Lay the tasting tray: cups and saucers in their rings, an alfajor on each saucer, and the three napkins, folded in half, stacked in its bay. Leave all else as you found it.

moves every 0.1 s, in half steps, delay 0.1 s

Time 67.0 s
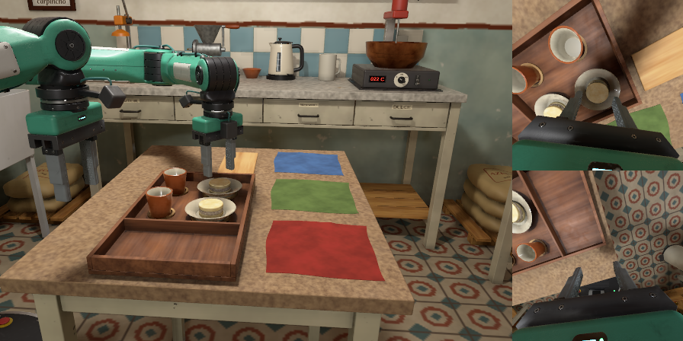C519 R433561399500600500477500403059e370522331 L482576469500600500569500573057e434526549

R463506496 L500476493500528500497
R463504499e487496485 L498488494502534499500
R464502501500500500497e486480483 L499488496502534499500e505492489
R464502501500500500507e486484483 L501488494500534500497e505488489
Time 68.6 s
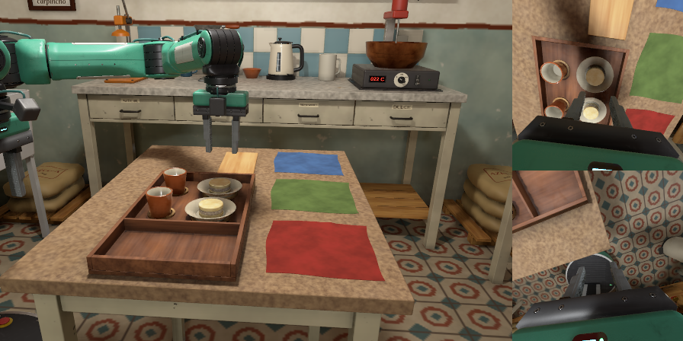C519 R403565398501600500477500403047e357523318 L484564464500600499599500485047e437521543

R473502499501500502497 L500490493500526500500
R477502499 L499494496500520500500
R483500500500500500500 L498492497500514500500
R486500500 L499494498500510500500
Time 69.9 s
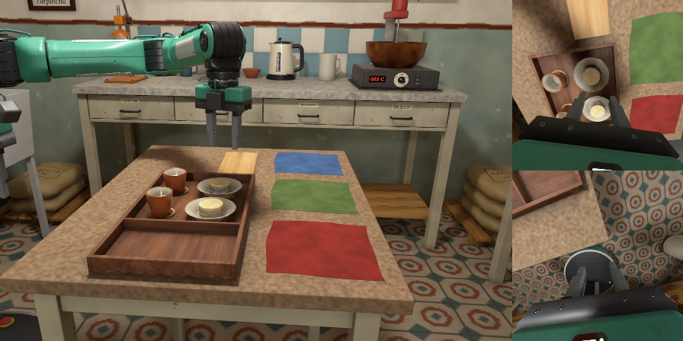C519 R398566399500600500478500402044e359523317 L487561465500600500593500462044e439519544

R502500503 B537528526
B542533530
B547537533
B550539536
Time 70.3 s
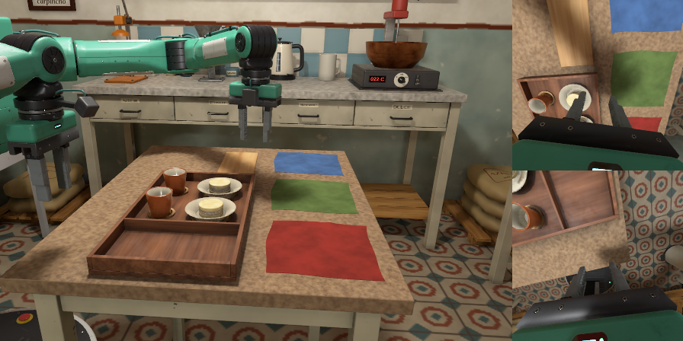C519 R422567412500600500486500401044e388523327 L505562484500600500595500469044e451519559

B552541538
B552541538
B551540537
B549538536
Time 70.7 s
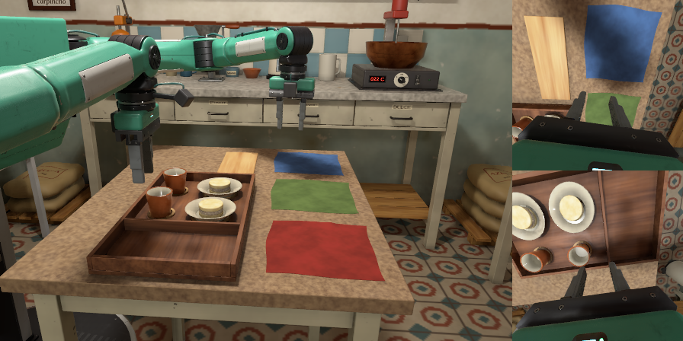C519 R454567434500600500497500400044e429523345 L528562515500600500598500480044e466519583

B545536533
B539531528
B533525524
B526519519
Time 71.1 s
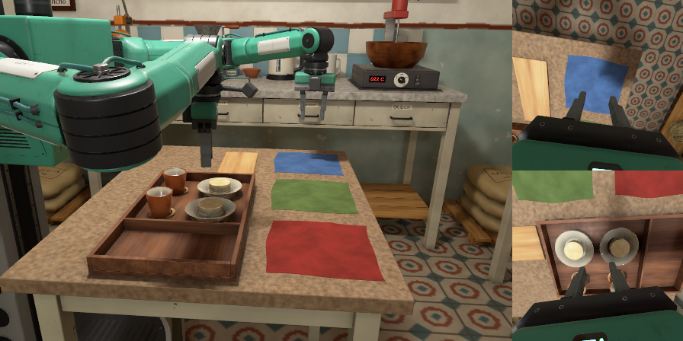C519 R479567456500600500507500400044e464523365 L546562544499600500599501490044e477519606

B517513512
B509507506
hold
hold
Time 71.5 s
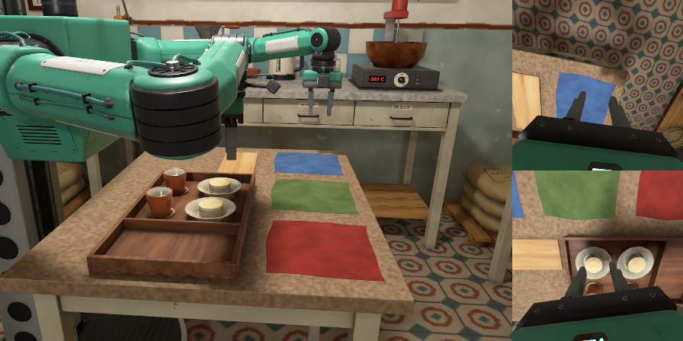C519 R489567466500600500511500401044e477523374 L552562556499600500600501494044e480519615

hold
hold
R504500509 L501502497500506500500
R507500517500502500500 L500500493500512500500
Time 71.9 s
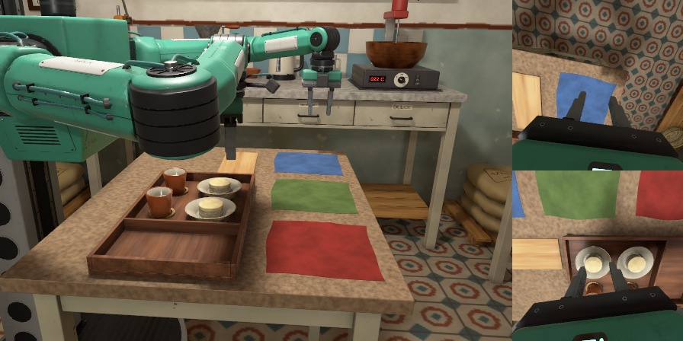C519 R489566466500600500511500401044e477523374 L551561556500600500600500494044e480519615

R509500528500504500500 L501500487500520500500
R512502535 L501504484500524500503
R519504542500504500500 L503506483500530500500
R522504546500504500503 L502506482500532500497
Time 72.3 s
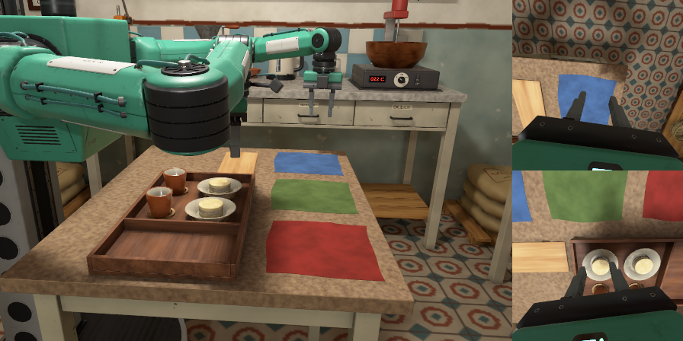C519 R491567471500600500509500400044e481524380 L552563554499600500598501480047e482520613

R522504550502504499500 L502506479499534498500
R521504551502506499500 L501506480499534498497
R524504552499506498496 L501506480500534500500
R525502551499504498500 L502508479500534500500
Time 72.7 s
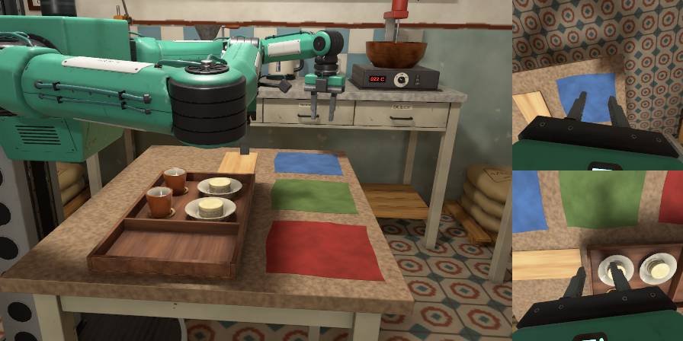C519 R496568481500600500506500400047e486524391 L553564550500600500591500459042e483521611

R523502547502504499500 L505508479500534500500
R520504547502504499500 L504508481502534499500e514498481
R520506547502504499500 L502508479502534499500e510498483
R523504547502504499500 L502506479499534498500e512502482
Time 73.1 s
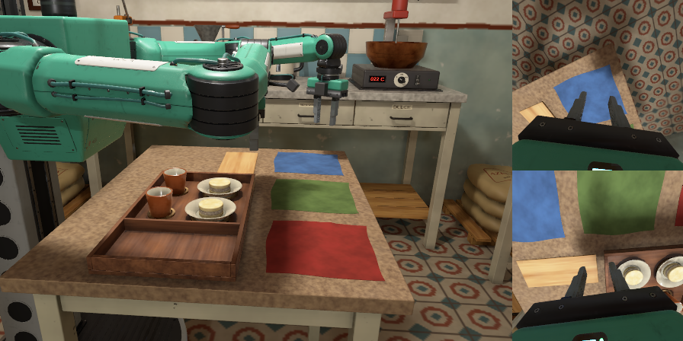C519 R502569493500600500502500400043e490524402 L554567546499600500576501435042e486521608

R524504549500506500500 L501506480500534500500
R522504550500506500503 L501508480500532500500
R522504550502504499500 L504508481500534500500
R522502550502504499500 L505506479500534500500
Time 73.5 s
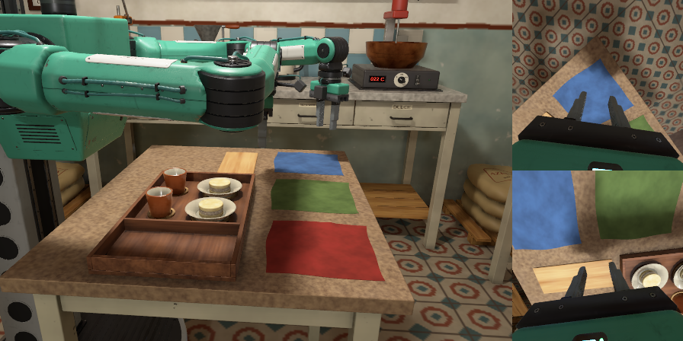C519 R508571504499600500498500400043e492524413 L555569542500600500557500418042e487522605

R521504549502504499496 L504506481499534498500
R521504549501504497500 L502506482499534498503
R521506549499506498496 L501506480500534500500
R521504549500506500500 L502508479500534500497
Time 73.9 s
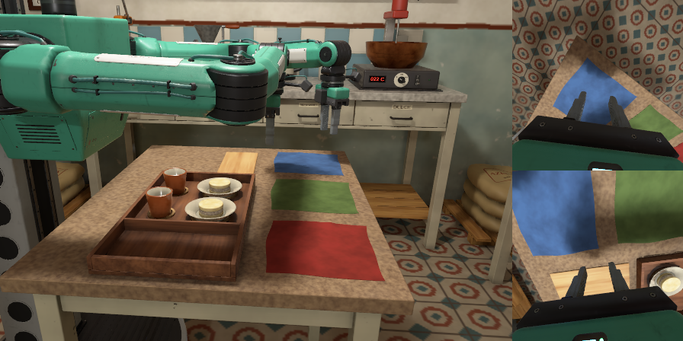C519 R513572515500600500495500400042e493524424 L556571538500600500534500406045e489523602

R522504546502504499500 L502508479500532500500
R520502547502504499500 L502508479500532500500
R518502544502504499500 L502506482502530499500e511498480
R516502540502504499500 L501506484502528499500e507498485
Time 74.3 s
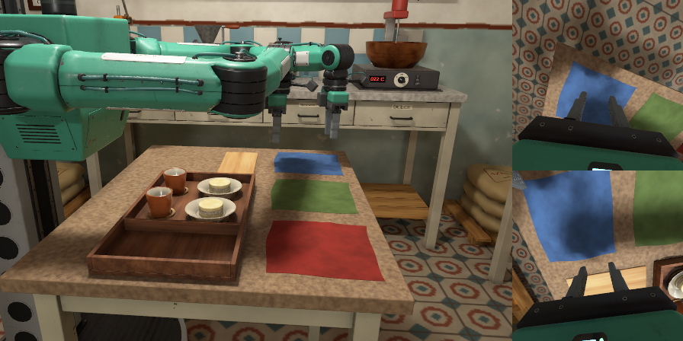C519 R518573526499600500491500400041e493524437 L557573534499600500509500400042e491524598

R514500534 L501504484499524498500e509502484
R512502528499502498500 L501506487499520498503
R506522515 L500522493500512500500
R499542503 L498542497500504500497
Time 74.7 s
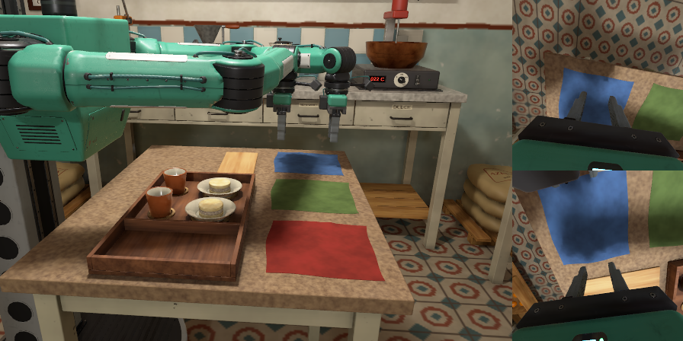C519 R522574534500600500489500401041e492524446 L558575531500600500490500400043e492524596

R498544497 L499544498
R496538498 L499536498
R497526499 L496528498
R497520499 L496520498
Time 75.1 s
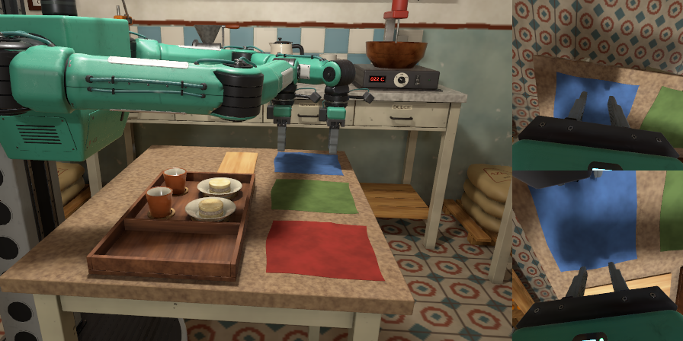C519 R522583535500600499489499401041e491528447 L558584531500600500489500401040e492528596

R497514499 L497512499
R498510497 L497508499
R498504497 L497504499
hold
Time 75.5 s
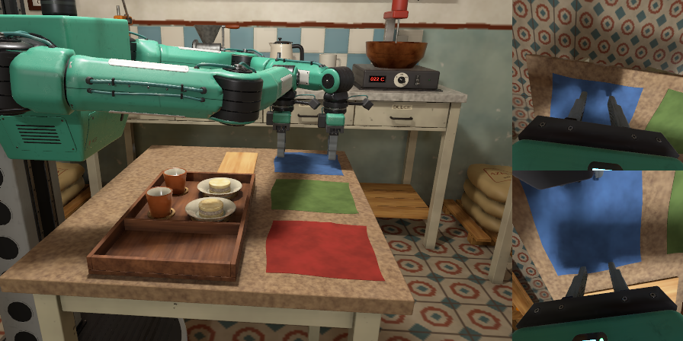C519 R522587535500600500489500401041e491530447 L558587531500600500489500401040e492530596

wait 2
R497500499 L499500498
R499504498 L499502498
R500506500 L499506498
R500508500 L499508498
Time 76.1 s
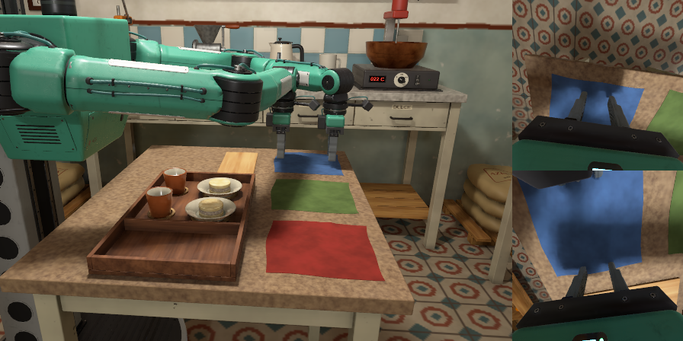C519 R522588535500600500489500401041e491531447 L558588531500600500489500401040e491531596

R500510500 L500512500
R502512499 L502512499
R500512500 L502512499
R499510498 L500510500
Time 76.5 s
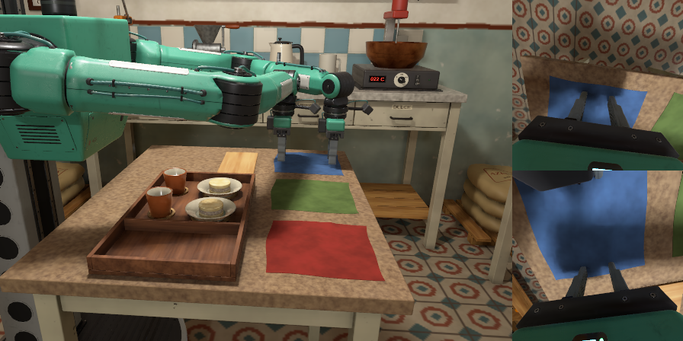C519 R523591535500600500489500401041e491532448 L559591531500600500489500401040e492532595

R499506498 L498506501
R499504498 L499504498
R499504498502500499497 L499506498
hold
